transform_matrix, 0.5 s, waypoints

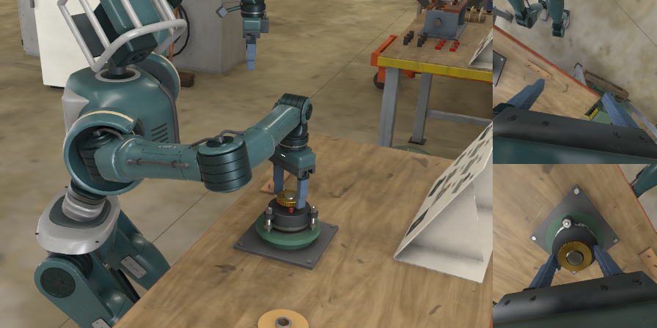R 430 -124 116, 0 0 -100, -61 79 0, 69. L 325 328 295, 0 0 -100, 0 100 0, 110. Base. Camera 371 -1418 822, -3 90 -44, 100 4 2
right matrix: -0.794 -0.608 -0.001 0.430 -0.608 0.794 -0.003 -0.124 0.002 -0.002 -1.000 0.116; gripper: 0.069
left matrix: -1.000 -0.001 0.000 0.325 -0.001 1.000 0.000 0.328 0.000 0.000 -1.000 0.295; gripper: 0.110
base: 0.000 0.000 0.000

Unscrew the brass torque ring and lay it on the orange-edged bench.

right matrix: -0.880 0.475 -0.002 0.431 0.475 0.880 -0.002 -0.123 0.001 -0.003 -1.000 0.116
left matrix: -1.000 -0.001 0.000 0.326 -0.001 1.000 0.000 0.328 0.000 0.000 -1.000 0.295
